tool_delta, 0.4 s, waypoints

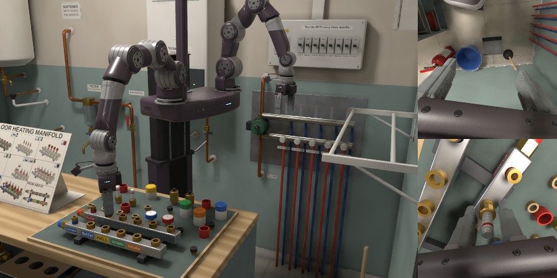R -319 553 1121, 0 100 0, -33 0 95, 35. L 340 351 1691, 0 100 0, 65 0 76, 94. Base. Camera 1505, 0 28 96, 100 0 0

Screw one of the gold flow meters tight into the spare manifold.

R500500500500500443465 L499500500500500500500 B500500500
